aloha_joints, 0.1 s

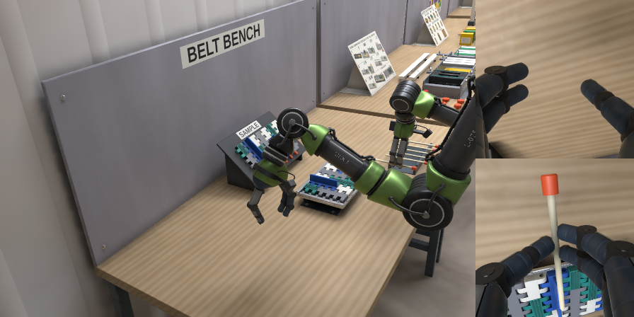R joints -8 -13 125 -29 -112 -93, 373 -199 950, 3 23 -97, -1 97 23, 1, tips 0 -8 145, 12 10 146, -12 10 146. L joints 7 11 111 -33 -96 -133, 528 338 1021, 0 0 -100, 43 90 0, 50, tips 0 34 146, 12 -33 147, -12 -33 147. Torso joints 719. Base. Camera 36 1111 1641, 54 -71 -45, -82 -57 -8
[0.128, 0.185, 1.933, -0.572, -1.671, -2.330, 0.40, 0.000, 0.034, 0.146, 0.012, -0.033, 0.147, -0.012, -0.033, 0.147, -0.139, -0.218, 2.184, -0.506, -1.955, -1.622, 0.01, 0.000, -0.008, 0.145, 0.012, 0.010, 0.146, -0.012, 0.010, 0.146, 0.719, 0.000, 0.000, 0.000]

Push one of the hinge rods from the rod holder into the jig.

[0.129, 0.185, 1.933, -0.571, -1.671, -2.329, 0.40, 0.000, 0.034, 0.146, 0.012, -0.033, 0.147, -0.012, -0.033, 0.147, -0.322, -0.225, 2.171, -0.367, -1.966, -1.390, 0.00, 0.000, 0.006, 0.138, 0.012, -0.002, 0.141, -0.012, -0.002, 0.141, 0.719, 0.000, 0.000, 0.000]
